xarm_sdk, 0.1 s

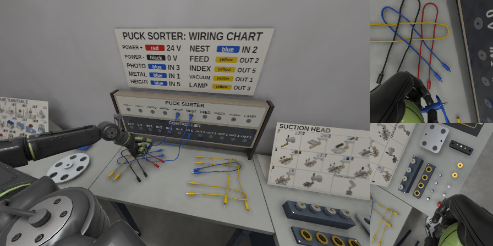R 350 -297 330, -4 87 -49, 37 -44 -82, 14, tips 17 27 106, 17 67 108, 7 43 74, -10 40 66, -21 40 59. L 378 456 140, 76 -55 -34, 13 -38 91, 1, tips 17 -34 107, 19 -55 108, 6 -45 63, -10 -43 56, -22 -42 51. Base. Head 36 35. Camera 92 52 605, 66 48 -57, 59 -81 0
right.set_servo_cartesian([350.0, -296.6, 330.4, -120.9, -17.8, 13.0])
right.set_gripper_position(121)
right.move_thumb(17.1, 26.5, 106.3)
right.move_index(17.3, 67.1, 107.9)
right.move_middle(6.6, 43.2, 73.7)
right.move_ring(-9.9, 40.0, 65.7)
right.move_little(-21.2, 39.5, 59.0)
left.set_servo_cartesian([377.6, 456.0, 140.0, 110.4, -12.6, 49.5])
left.set_gripper_position(5)
left.move_thumb(17.1, -34.3, 106.9)
left.move_index(18.6, -55.0, 108.3)
left.move_middle(6.4, -44.7, 62.6)
left.move_ring(-9.8, -43.0, 56.1)
left.move_little(-21.7, -41.9, 51.0)
base.move(0.0, 0.0, 0.0)
head.move(36.0, 34.9)

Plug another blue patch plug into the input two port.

right.set_servo_cartesian([350.4, -296.4, 330.2, -120.8, -17.8, 13.0])
right.set_gripper_position(122)
right.move_thumb(17.1, 25.8, 105.9)
right.move_index(17.3, 67.2, 107.9)
right.move_middle(6.6, 43.5, 73.1)
right.move_ring(-10.0, 40.4, 65.5)
right.move_little(-20.9, 39.5, 59.1)
left.set_servo_cartesian([418.7, 481.3, 137.6, 107.3, -10.6, 55.7])
left.set_gripper_position(0)
left.move_thumb(20.1, -52.3, 95.9)
left.move_index(22.6, -38.0, 97.3)
left.move_middle(6.4, -44.7, 62.8)
left.move_ring(-10.1, -43.5, 55.6)
left.move_little(-21.2, -41.9, 51.2)
base.move(0.0, 0.2, 0.0)
